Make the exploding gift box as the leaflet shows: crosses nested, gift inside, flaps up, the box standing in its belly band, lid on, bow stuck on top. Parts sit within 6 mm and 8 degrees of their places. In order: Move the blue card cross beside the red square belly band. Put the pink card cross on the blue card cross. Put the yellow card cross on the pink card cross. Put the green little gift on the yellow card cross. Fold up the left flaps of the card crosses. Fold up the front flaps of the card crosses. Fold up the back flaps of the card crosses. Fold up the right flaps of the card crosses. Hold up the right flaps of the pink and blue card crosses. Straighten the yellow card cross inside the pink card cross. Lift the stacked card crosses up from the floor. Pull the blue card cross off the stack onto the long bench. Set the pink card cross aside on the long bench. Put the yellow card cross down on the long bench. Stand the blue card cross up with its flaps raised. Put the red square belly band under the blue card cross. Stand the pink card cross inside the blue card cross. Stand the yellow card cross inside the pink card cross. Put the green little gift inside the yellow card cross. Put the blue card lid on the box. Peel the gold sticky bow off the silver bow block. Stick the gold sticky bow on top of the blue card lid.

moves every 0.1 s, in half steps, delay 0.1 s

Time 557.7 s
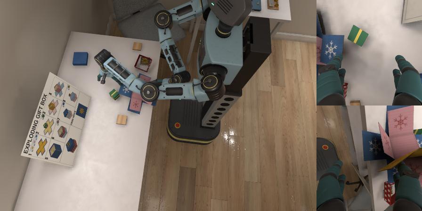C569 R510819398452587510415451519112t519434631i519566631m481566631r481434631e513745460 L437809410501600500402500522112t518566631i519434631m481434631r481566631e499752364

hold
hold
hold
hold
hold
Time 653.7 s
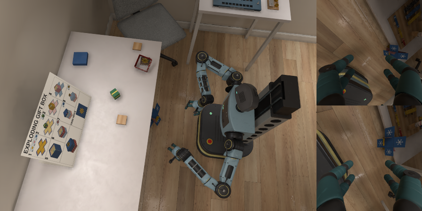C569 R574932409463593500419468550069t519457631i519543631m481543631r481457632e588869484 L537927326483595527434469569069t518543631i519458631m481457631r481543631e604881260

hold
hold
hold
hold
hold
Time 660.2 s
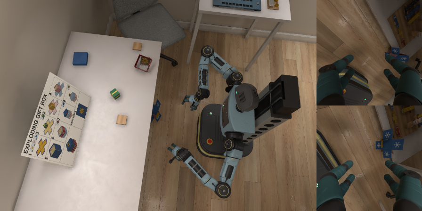C569 R567930420465594497418471549069t519457631i519543631m481543631r481457632e598867494 L537927326483595527434469569069t518543631i519458631m481457631r481543631e604881260

R450484579496496498500
R450484579
R450484579496498500500
R450484581496498498500
R450484583496498498500
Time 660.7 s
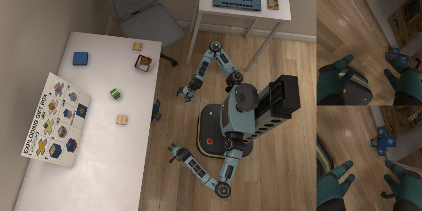C569 R557927436467594494416474548069t519457631i519543631m481543631r481457632e613866504 L537927326483595527434469569069t518543631i519458631m481457631r481543631e604881260

R452484585
R452484585498498500500
R452484581496496498500
R450486579
R453486571
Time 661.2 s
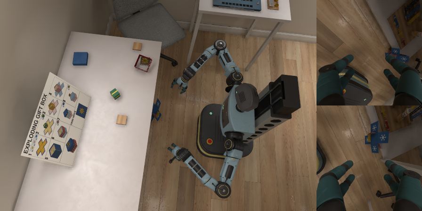C569 R547924453469595490415477547069t519457631i519543631m481543631r481457632e621866507 L537927326483595527434469569069t518543631i519458631m481457631r481543631e604881260

R460488562498498500500
R470490547
R480492534
R487496521500500500500
hold
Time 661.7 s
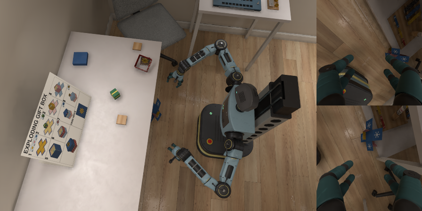C569 R539922464470595488414478546069t519457631i519543631m481543631r481457632e622866507 L537927326483595527434469569069t518543631i519458631m481457631r481543631e604881260

hold
hold
hold
hold
hold
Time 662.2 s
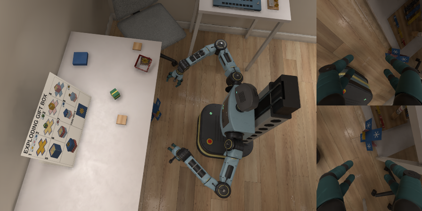C569 R539922464470595489414478546069t519457631i519543631m481543631r481457632e622866507 L537927326483595527434469569069t518543631i519458631m481457631r481543631e604881260

R500498498
R498498498
Re496492498
hold
hold
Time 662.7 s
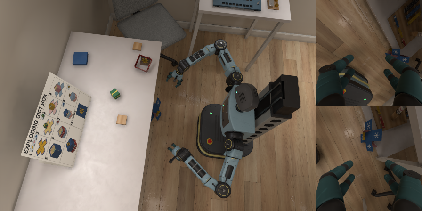C569 R539922464470595489414478546069t519457631i519543631m481543631r481457632e622866507 L537927326483595527434469569069t518543631i519458631m481457631r481543631e604881260

R502500500
hold
hold
hold
L501500508504498498500
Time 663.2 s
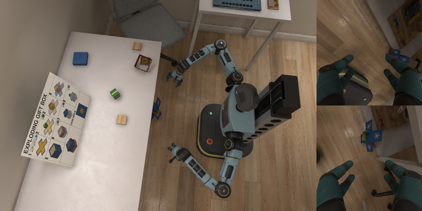C569 R539922464470595489414478546069t519457631i519543631m481543631r481457632e622865507 L537927326483595527434469569069t518543631i519458631m481457631r481543631e604881260

L500502530515492496500
L500504566535482492500
L499502609558470483500e484538514
L498492651584454470500
L496474683606440452500e474566533
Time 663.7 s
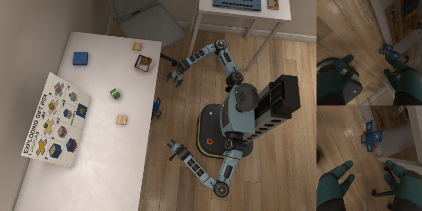C569 R539922464470595489414478546069t519457631i519543631m481543631r481457632e622865507 L537927338485588544425460553069t518543631i519458631m481457631r481543631e602884262

L490448702625428430500e475578543
L480424703640418404500e475588555
L464406687650412377500e478598568
L441402656657410352500
L421416621659412332500
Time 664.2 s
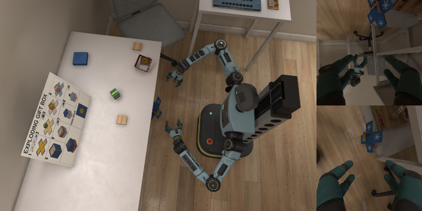C569 R539922464470595489414478546069t519457631i519543631m481543631r481457632e622866507 L533914379481530593402503479070t518543631i519457631m481457631r481543631e596900271

L407452586661418316500
L404504559658424309500
L416560544652428309500e514592619
L445610540641432313500e520580621
L481644542626434326500e524566618
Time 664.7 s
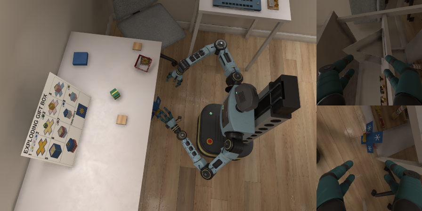C569 R539922464470595489414478546069t519457631i519543631m481543631r481457632e622866507 L514909396432487572496599515070t518543631i519457631m481457631r481543631e595920291

L518658549608438340500e525552610
L548654552587442359500e522540599
L567634550569448379500e520528585
L571608545550456403500e516518570
L562578534533468429500
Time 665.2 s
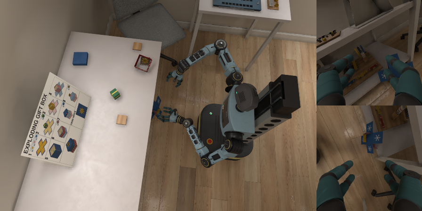C569 R539922464470595489414478546069t519457631i519543631m481543631r481457632e622866507 L519939405415532542552531580070t518543631i519457631m481457631r481543631e600930312

L544546523517480456500e506506533
L523522511
L510508503
hold
hold
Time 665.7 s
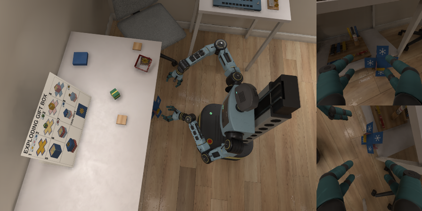C569 R539922464470595489414478546069t519457631i519543631m481543631r481457632e622866507 L525947408421549537547509588070t518543631i519457631m481457631r481543631e601932319

hold
hold
hold
hold
L498498498
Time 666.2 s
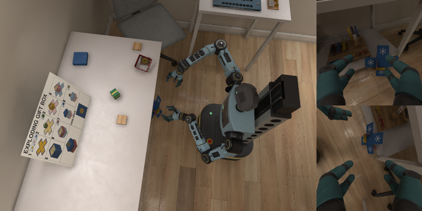C569 R539922464470595489414478546069t519457631i519543631m481543631r481457632e622866507 L526948408421549537547509588070t518543631i519457631m481457631r481543631e601932319

hold
hold
hold
hold
hold
